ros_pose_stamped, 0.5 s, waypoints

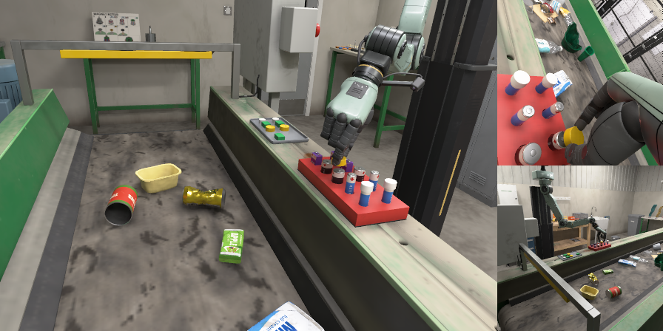R 574 422 293, 13 -12 -98, 77 64 3, 13, tips 19 33 148, 21 76 150, 8 54 76, -13 51 68. Base. Camera 997 1055 590, -29 -86 -41, -95 30 5
pose: {position: {x: 0.5736, y: 0.4222, z: 0.2930}, orientation: {x: 0.424, y: 0.901, z: -0.024, w: 0.084}}
gripper: {position: 0.0131}
thumb: {thumb_x: 0.0193, thumb_y: 0.0330, thumb_z: 0.1482}
index: {index_x: 0.0206, index_y: 0.0763, index_z: 0.1503}
middle: {middle_x: 0.0084, middle_y: 0.0540, middle_z: 0.0758}
ring: {ring_x: -0.0133, ring_y: 0.0511, ring_z: 0.0675}
base: {forward: 0.0000, left: 0.0000, turn_left: 0.000}

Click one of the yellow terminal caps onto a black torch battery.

pose: {position: {x: 0.5742, y: 0.4243, z: 0.2815}, orientation: {x: 0.424, y: 0.901, z: -0.021, w: 0.084}}
gripper: {position: 0.0000}
thumb: {thumb_x: 0.0203, thumb_y: 0.0388, thumb_z: 0.1472}
index: {index_x: 0.0216, index_y: 0.0693, index_z: 0.1482}
middle: {middle_x: 0.0083, middle_y: 0.0538, middle_z: 0.0763}
ring: {ring_x: -0.0133, ring_y: 0.0517, ring_z: 0.0676}
base: {forward: -0.0002, left: 0.0000, turn_left: 0.000}
